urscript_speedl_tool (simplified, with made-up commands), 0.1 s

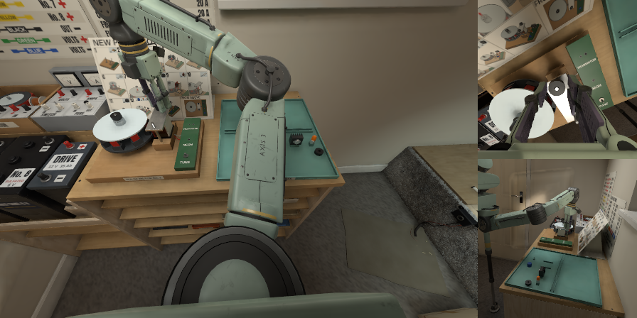R -261 315 481, 0 100 0, 91 0 -42, 36. Base. Head -3 52. Camera 468, 0 78 62, 100 0 0

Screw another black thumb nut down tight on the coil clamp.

speedl(in_tool([0.000, 0.000, 0.000, -0.01, -0.01, -0.79]), a=5)
rq_move(218)
set_base([0.000, 0.000, 0.00])
set_head([0.00, 0.00])
